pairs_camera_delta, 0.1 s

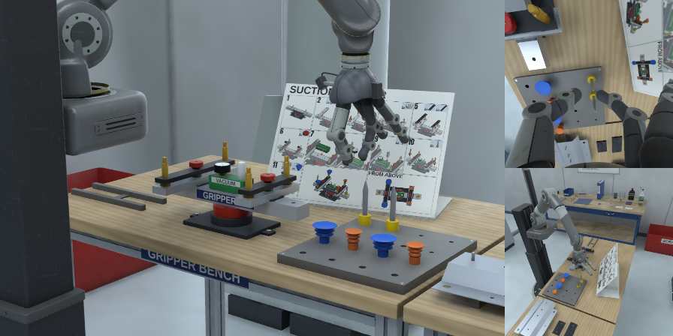R 215 -34 1752, 3 96 26, 74 -20 64, 25, tips 0 -25 176, 30 125 157, 0 24 178, -30 124 157. Base. Camera 555, -1 -97 -24

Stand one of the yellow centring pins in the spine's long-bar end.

position x=+20 y=+20 z=+3 rotation rx=-0.4 ry=+0.1 rz=-0.4 grip=+1 thumb thumb_x=+0 thumb_y=+0 thumb_z=+0 index index_x=+0 index_y=+0 index_z=+0 middle middle_x=+0 middle_y=+0 middle_z=+0 ring ring_x=+0 ring_y=+0 ring_z=+0 | base forward=+0 left=+0 turn_left=+0.0
